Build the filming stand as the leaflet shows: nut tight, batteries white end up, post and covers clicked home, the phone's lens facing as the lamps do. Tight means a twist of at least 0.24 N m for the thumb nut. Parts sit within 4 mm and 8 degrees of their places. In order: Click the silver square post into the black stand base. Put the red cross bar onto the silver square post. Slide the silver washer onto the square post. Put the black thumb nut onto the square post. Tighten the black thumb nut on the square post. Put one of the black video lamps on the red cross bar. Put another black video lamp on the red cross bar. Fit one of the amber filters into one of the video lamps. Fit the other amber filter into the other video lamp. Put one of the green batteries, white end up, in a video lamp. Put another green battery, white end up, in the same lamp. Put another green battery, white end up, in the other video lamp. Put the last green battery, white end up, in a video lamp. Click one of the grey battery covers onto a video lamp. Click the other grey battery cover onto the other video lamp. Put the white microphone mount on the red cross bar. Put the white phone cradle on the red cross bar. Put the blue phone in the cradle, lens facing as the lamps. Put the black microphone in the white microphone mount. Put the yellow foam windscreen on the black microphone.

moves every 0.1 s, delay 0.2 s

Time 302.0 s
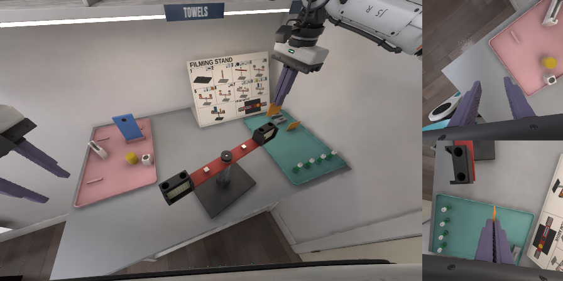C548 R558568352500600501459499591002e600519293 L414578281500600501512499599045e365533230 E497548

R474491481500497500500
R473492477500498500500
R471492475500498500500
R470492474499497500500
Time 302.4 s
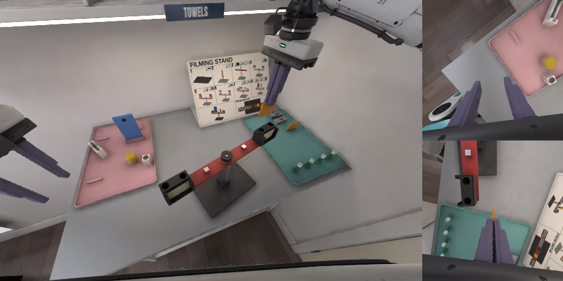C548 R548564345500600501455499589002e598516293 L414578281500600501512499599045e365533230 E497548

R469493473499497501500
R469494474499497501500e490487501
R470494474500497500500e489480499
R470494472500498500500
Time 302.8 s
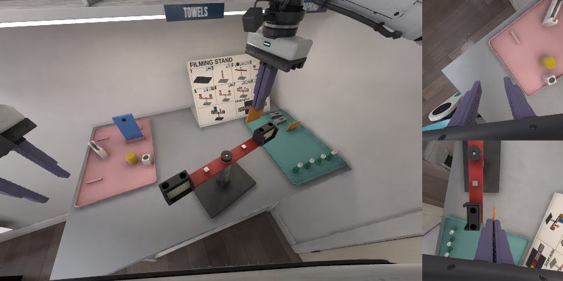C548 R535560333500600501452499588002e595514294 L414578281500600501512499599045e365533230 E497548

R470495472499498501500
R472497473499497501500
R473498474500497500500
R475499472500498500500e485490501
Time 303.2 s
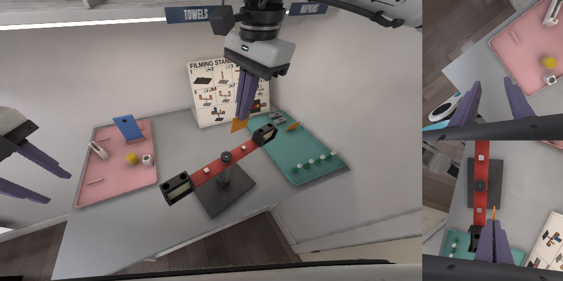C548 R521559321500600501449499586002e589508295 L414579281500600501513499599045e365533230 E497548

R477499471
R478498469499499501500
R478498468
R479498469500499500500
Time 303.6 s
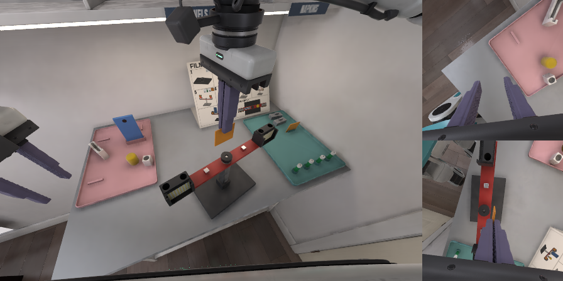C548 R510558309500600501446499584002e582504295 L414579281500600501512499599045e365533230 E497548

R481498470500499500500
R483499472
R484500474499499500500
R483499477499498500500
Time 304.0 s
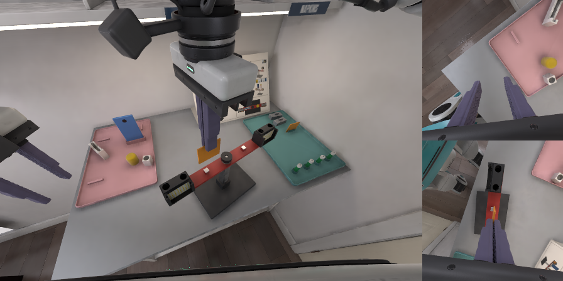C548 R501558295500600501445499583002e574501295 L414579281500600501512499599045e365533230 E497548

R482499480
R483500483
R484502486e484494496
R484507489
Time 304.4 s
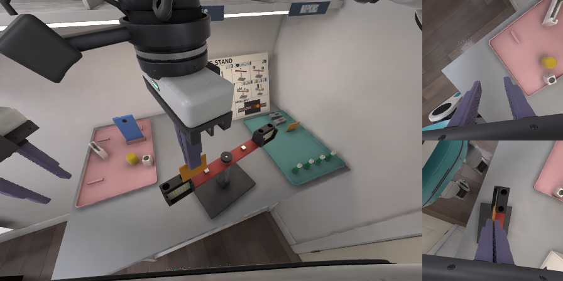C548 R493557284500600501443500582002e566498295 L414579281500600501512499599045e365533230 E497548

R486512492
R492509495
hold
R501500500500499501500
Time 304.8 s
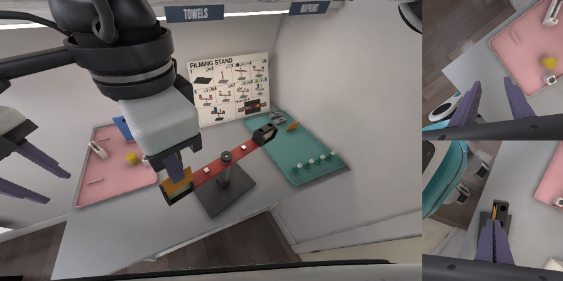C548 R487560279500600500443500582002e559497294 L414578281500600501512499599045e365533230 E497548

hold
R500500500500500500500
hold
hold
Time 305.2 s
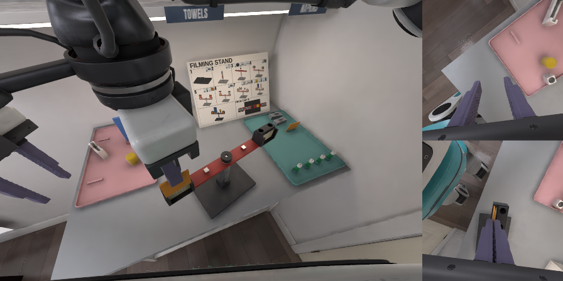C548 R486561279499600500443499582002e559497294 L414578281500600501513499599045e365533230 E497548

hold
R500500501
R500501501
R500501501
R500501502
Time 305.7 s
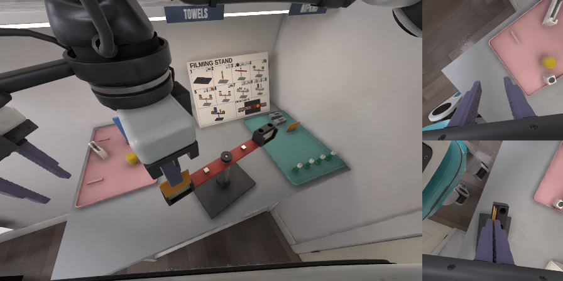C548 R486561279499600500443499582002e559497294 L414578281500600501512499599045e365533230 E497548

hold
hold
hold
hold
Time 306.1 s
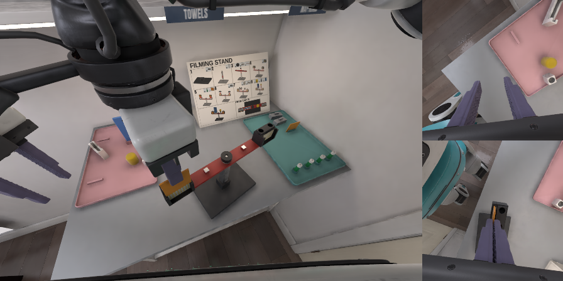C548 R486561280499600500443499582002e559498295 L414578281500600501512499599045e365533230 E497548

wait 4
R500502500
R500504500
R500505500
R500500500
hold
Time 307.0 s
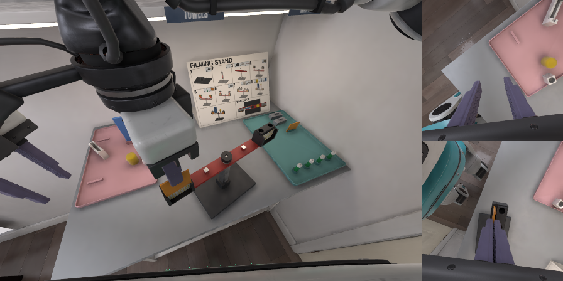C548 R486562280499600500443499582002e559498295 L414578281500600501512499599045e365533230 E497548

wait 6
R500501500
hold
R500502500
hold
R500501500
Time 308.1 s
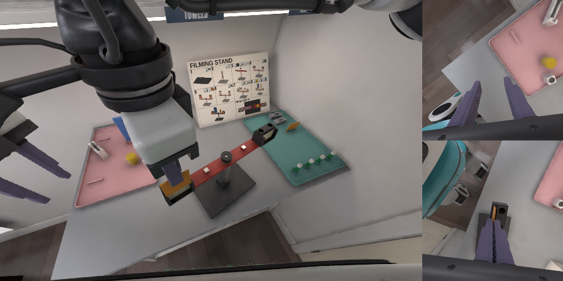C548 R486562279499600500443499582002e559498295 L414578281500600501512499599045e365533230 E497548

R500500501
R501500501
hold
R500501500
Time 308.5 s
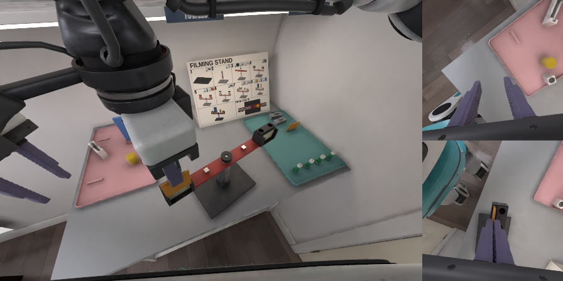C548 R486562280499600500443499582002e559498295 L414578281500600501512499599045e365533230 E497548

R500502500
hold
R500501501
R500501500
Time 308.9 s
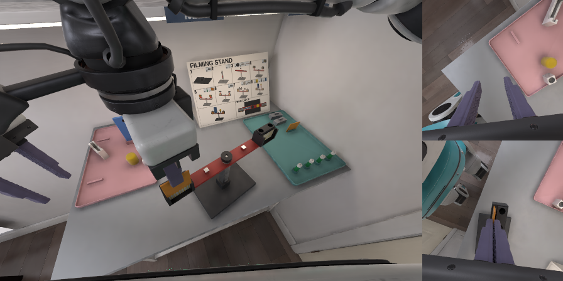C548 R486563280499600500443499582002e559498295 L414578281500600501512499599045e365533230 E497548

R500502500
hold
R500501500
R500502500
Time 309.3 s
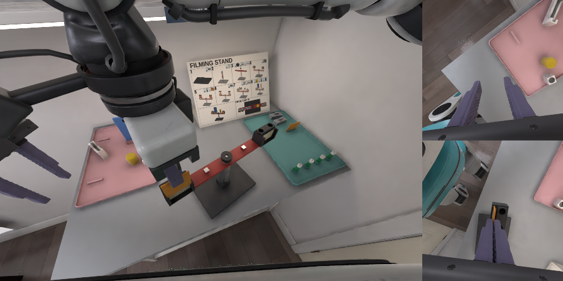C548 R486563280499600500443499582002e559499295 L414578281500600501512499599045e365533230 E497548

hold
R500501500
R500501500
R500502500
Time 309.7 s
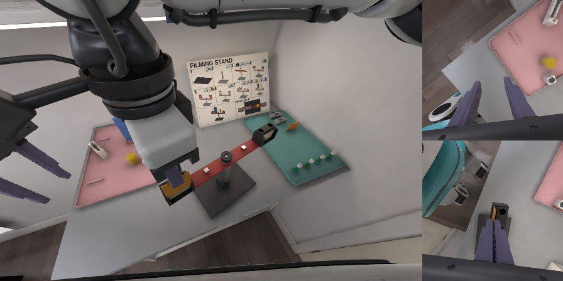C548 R486564280499600500443499582002e559499295 L414578281500600501512499599045e365533230 E497548

hold
R500501500
R500501500
R500502500
hold
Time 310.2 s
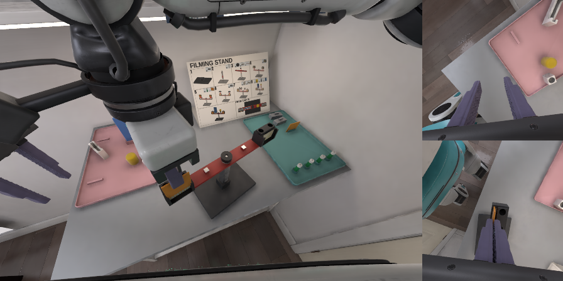C548 R486564280499600500443499582002e559499295 L414578281500600501512499599045e365533230 E497548

R500501500
R500501500
R500502500
hold
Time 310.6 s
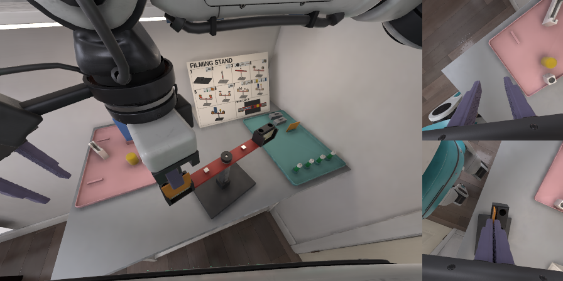C548 R486565280499600500443499582002e559499296 L414578281500600501512499599045e365533230 E497548

R500501500
R500501500
R500502500
hold
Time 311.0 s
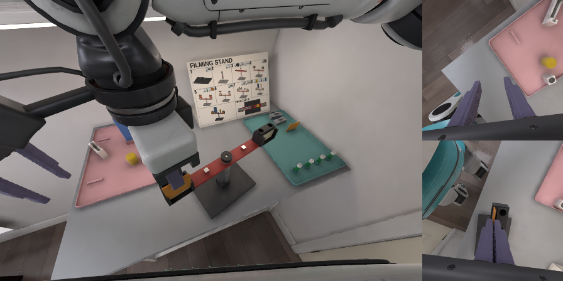C548 R486566280499600500443499582002e559500296 L414578281500600501512499599045e365533230 E497548

R500501500
R500501500
R500502500
hold
